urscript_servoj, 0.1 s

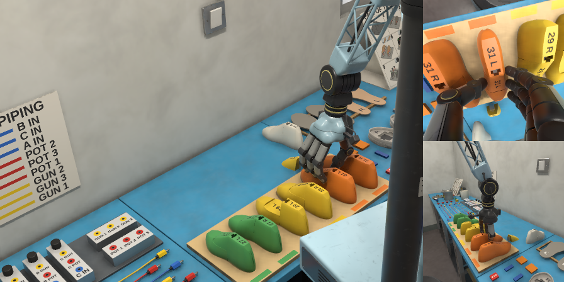R joints 35 42 20 119 -17 23 -91, 597 -137 77, 1 12 -99, 3 99 12, 37, tips 0 -25 175, 30 31 181, 0 36 180, -30 44 178. Torso joints 530. Camera -557 700 1067, 78 -33 -53, -44 -89 -9
servoj([0.6049, 0.7298, 0.3571, 2.0774, -0.3001, 0.4092, -1.5969])
rq_move(193)
set_thumb([0.000, -0.025, 0.175])
set_index([0.030, 0.031, 0.181])
set_middle([0.000, 0.036, 0.180])
set_ring([-0.030, 0.044, 0.178])
set_torso([0.530])

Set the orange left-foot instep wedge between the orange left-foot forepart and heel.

servoj([0.5986, 0.7409, 0.3501, 2.0746, -0.3054, 0.4002, -1.5939])
rq_move(217)
set_thumb([0.000, -0.029, 0.177])
set_index([0.030, 0.018, 0.178])
set_middle([0.000, 0.024, 0.178])
